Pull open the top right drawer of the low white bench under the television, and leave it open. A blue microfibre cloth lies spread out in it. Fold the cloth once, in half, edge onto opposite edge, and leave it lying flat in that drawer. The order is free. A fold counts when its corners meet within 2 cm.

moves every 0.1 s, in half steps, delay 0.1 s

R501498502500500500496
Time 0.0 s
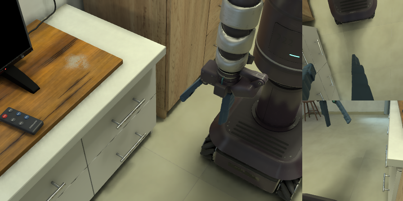C548 R548735444500600500582500442116e554598454

R498500504501500502500
R491504509502500503487
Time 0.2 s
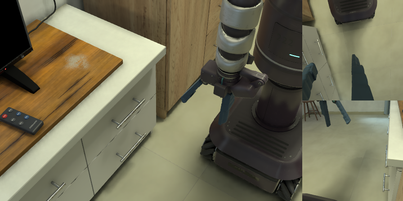C548 R548736444500600501582500442112e554598454

R480512517505500507500
R467520526507500510485
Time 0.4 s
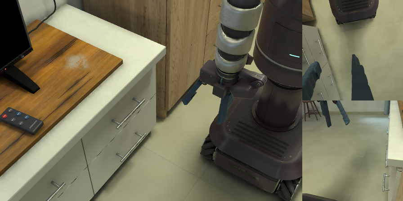C548 R547737445499600502582502442099e554599454

R454528535509500513500
R441536545511500519485
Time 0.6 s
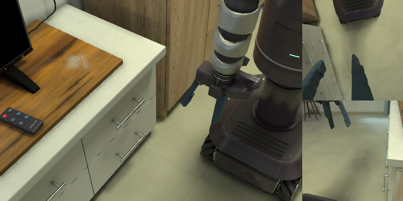C548 R542739448495600505582506443087e554601452

R430540550513500522500
R425542557516500525485
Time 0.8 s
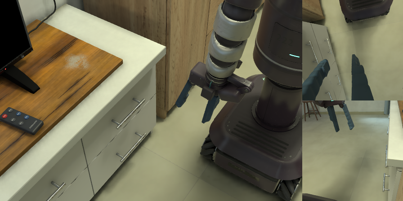C548 R535744453489599509581514443074e554606450

R425544557514500527500
R428542551515500526500
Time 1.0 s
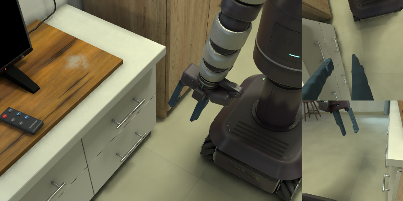C548 R527750460482597515580524444062e554613447

R430542553515500526487e528584497
R431542555514500525500e516582518
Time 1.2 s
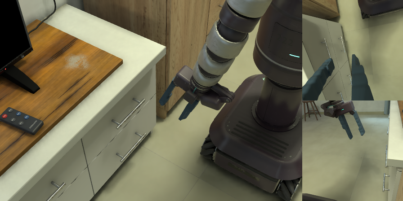C548 R519755466474594521577533446059e556621446

R432540553514498525485e507580535
R437542550514498524500e496580549
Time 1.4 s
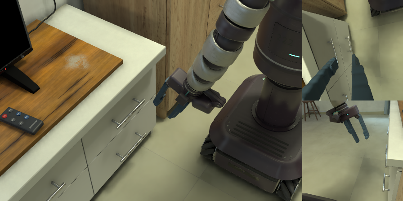C548 R511759472468591526574542448046e556629448

R436540548511498524485e475576558
R434540545510498525500e464574557
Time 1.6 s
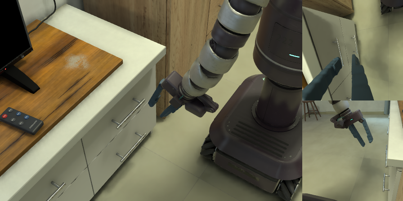C548 R504765477461586532571550451034e553638453

R435534540509498524500e458570547
R444526536507498521500e465560539
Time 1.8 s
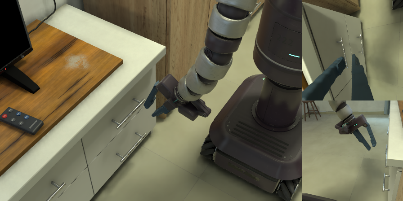C548 R497769482454581535567558454024e548646459

R456520528506498516500e473550530
R469510518505498512500e483534517
